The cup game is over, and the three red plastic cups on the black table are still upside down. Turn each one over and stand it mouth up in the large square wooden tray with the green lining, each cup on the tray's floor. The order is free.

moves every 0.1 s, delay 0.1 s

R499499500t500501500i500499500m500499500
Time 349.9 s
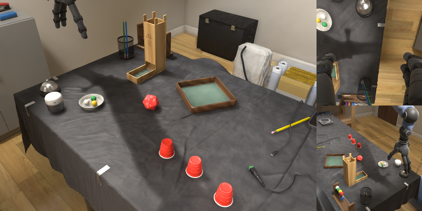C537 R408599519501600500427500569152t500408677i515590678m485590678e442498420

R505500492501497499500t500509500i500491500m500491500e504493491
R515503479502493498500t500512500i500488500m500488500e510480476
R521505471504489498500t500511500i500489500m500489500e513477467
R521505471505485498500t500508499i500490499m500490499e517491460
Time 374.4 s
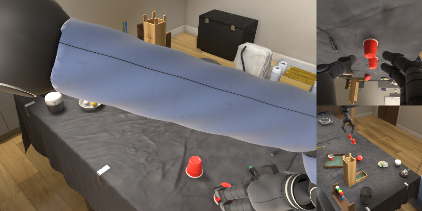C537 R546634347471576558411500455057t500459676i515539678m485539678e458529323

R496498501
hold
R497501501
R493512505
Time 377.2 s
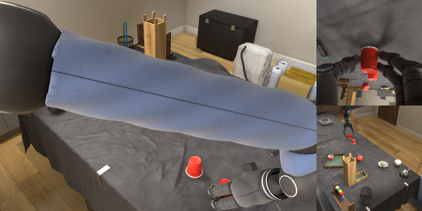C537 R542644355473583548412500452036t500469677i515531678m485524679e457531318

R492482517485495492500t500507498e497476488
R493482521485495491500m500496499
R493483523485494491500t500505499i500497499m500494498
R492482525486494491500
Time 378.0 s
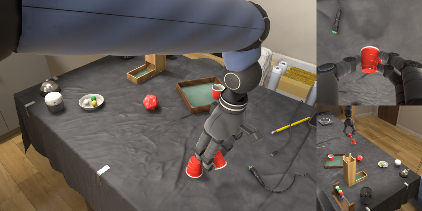C537 R536631374496600506421500438033t500471677i515529678m485524678e455511307

R490491531487495490500
R489492531487495489500
R489494530487495489500
R489495530487495489500
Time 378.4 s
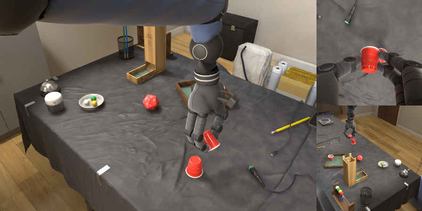C537 R533628387513598486427500432033t500471677i515529678m485524678e457508317

R489498529487495488500
R489501527487495488500e507497545
R490503526488495488500
R491505524488495487500
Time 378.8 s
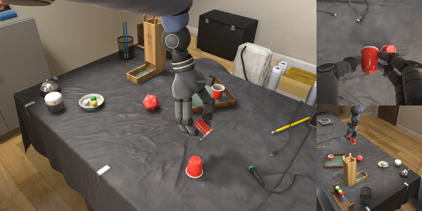C537 R529628399532590470432500426033t500471677i515529678m485524678e460505333

R491509521488495487500
R492511519489494487500
R492516516489494487500
R493519512489495486500
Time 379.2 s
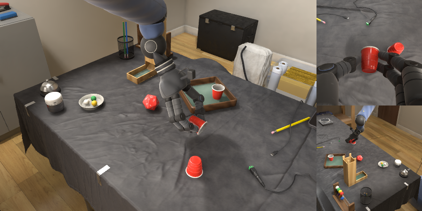C537 R527632407551576460439500421033t500471677i515529678m485524678e461507352

R494521508490495486500
R495522505491495487500e496520543
R497513502495497492500e495512531
R498502501498499497500
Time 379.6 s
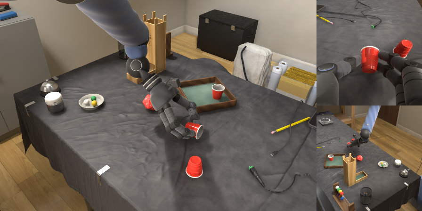C537 R526641411568558455445500416032t500471677i515529678m485524678e460515373

hold
R498499499
R499499500
R499505500
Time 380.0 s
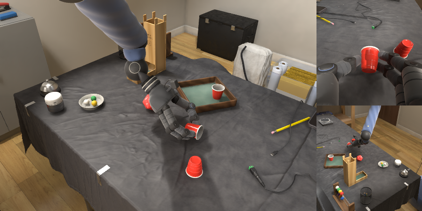C537 R526642411568558455445499416032t500471677i515529678m485524678e459516374

R499511500
R499511500500500499500
R499508500
R499503500
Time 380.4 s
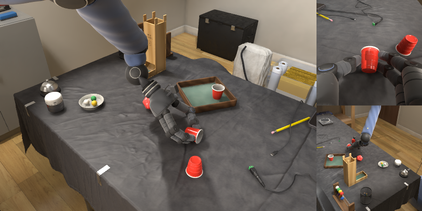C537 R526646411569557455445500416032t500471677i515529678m485524678e459519376

R498500500501500500500m500496500
hold
hold
R498501499t500503499i500499500m500498499
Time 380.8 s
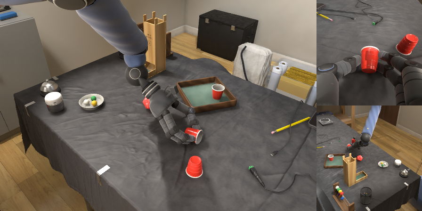C537 R526646411569557455445500416032t500471677i515529678m485524678e459519376

R498501498t500501500i500500501m500500499
Rt500498500i500502500m500502500
R498500499501500501500t500497500i500503500m500504501
R499499499505501507500t500496500i500505500m500505501
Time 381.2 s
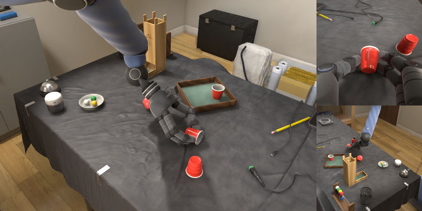C537 R526647411569557455445500416035t500469677i515530678m485523677e459519376

R499498498509501513500t500493500i500508500m500514501
R500498498511500515500t500488500i500511500m500521501
R501497498511500515500t500491500i500507500m500524501
R501497498511499515500i500504500m500522501
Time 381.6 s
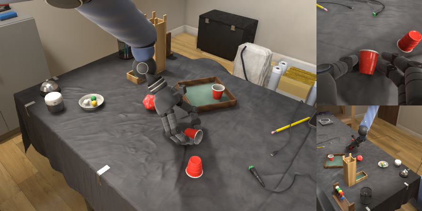C537 R526647410556574462445500417054t500460677i515539678m485533677e461515363

R501496499512499516500m500517500
R501496498512500516500
R501496498511500515500m500499500e500497473
R502496499511500515500m500491501
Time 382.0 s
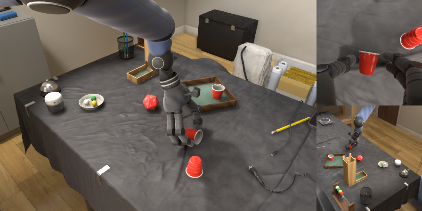C537 R526647410537589475445500417067t500457677i515541678m485552677e461512347

R502496499512500516500m500490501
R502496498512500516500
R502496497512500516500
R502497498511499516500m500498500
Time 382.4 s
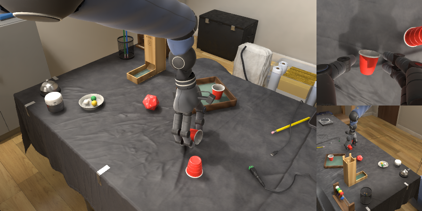C537 R527647410515598490445500417062t500457677i515541678m485543678e461512338

R502498498511500515500
R502497499511500515500
R502498497511500516500
R501499498511500516500
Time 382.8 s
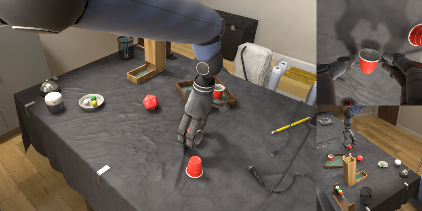C537 R528647409491599506445500416062t500457677i515541678m485542678e461515336

R501499498511500515500
R501499497511500515500
R501500497510500515500
R500501499509500513500e497527561
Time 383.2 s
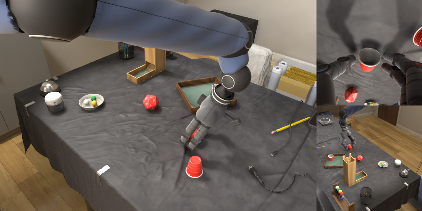C537 R528647409468592521445500416062t500457677i515541678m485542678e461521345

R499500501507500511500e495525561
R498500500506500509500
R498499501504500505500
R497499499
